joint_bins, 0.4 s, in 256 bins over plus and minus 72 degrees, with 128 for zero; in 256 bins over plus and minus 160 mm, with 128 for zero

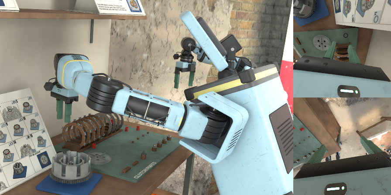R joints 142 63 -93 97 -76 108 -135, 480 -386 223, 0 0 -100, -16 -99 0, 110. L joints 133 40 -98 68 -79 97 108, 611 325 163, 0 0 -100, 99 -17 0, 38. Torso joints 403. Base. Camera -372 1327 602, 51 -83 -24, -83 -54 9

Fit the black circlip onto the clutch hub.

128 128 128 128 128 128 128 255 126 122 127 120 127 126 149 89 128 128 128 128
